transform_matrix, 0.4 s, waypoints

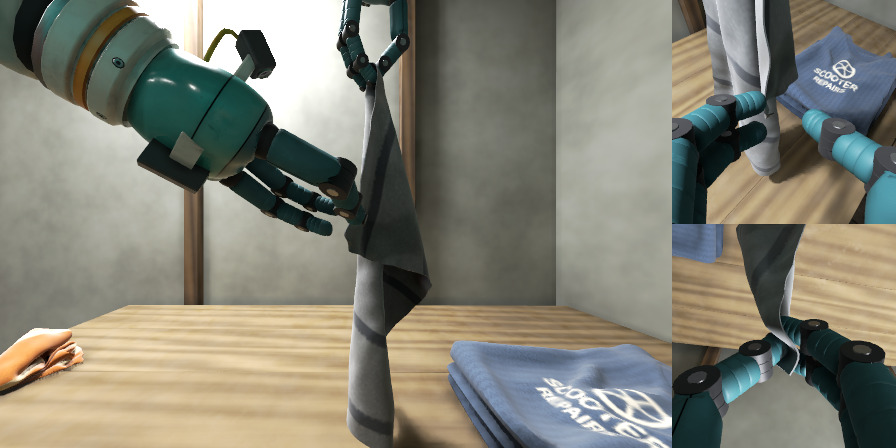R 497 -46 1317, 24 4 -97, -20 98 -1, 0, tips 0 -5 146, 12 1 147, -12 4 147. L 404 0 1127, 55 -70 -46, -78 -62 2, 23, tips 0 21 145, 12 -20 147, -12 -19 147. Base. Head 0 0. Camera 198 0 1117, 100 0 0, 0 -100 0
right matrix: -0.950 -0.204 0.238 0.497 -0.199 0.979 0.042 -0.046 -0.241 -0.007 -0.970 1.317; gripper: 0.000; thumb: 0.000 -0.005 0.146; index: 0.012 0.001 0.147; middle: -0.012 0.004 0.147
left matrix: 0.296 -0.781 0.550 0.404 -0.349 -0.625 -0.699 0.000 0.889 0.015 -0.457 1.127; gripper: 0.023; thumb: 0.000 0.021 0.145; index: 0.012 -0.020 0.147; middle: -0.012 -0.019 0.147
base: 0.000 0.000 0.000
head: -0.001 0.001

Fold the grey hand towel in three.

right matrix: -0.950 -0.204 0.238 0.497 -0.200 0.979 0.042 -0.046 -0.242 -0.007 -0.970 1.317; thumb: 0.000 0.009 0.139; index: 0.012 -0.010 0.141; middle: -0.012 -0.007 0.141
left matrix: 0.296 -0.781 0.550 0.419 -0.349 -0.625 -0.699 -0.003 0.889 0.015 -0.457 1.123; gripper: 0.026; thumb: 0.000 0.022 0.145; middle: -0.012 -0.021 0.147
head: -0.003 0.002
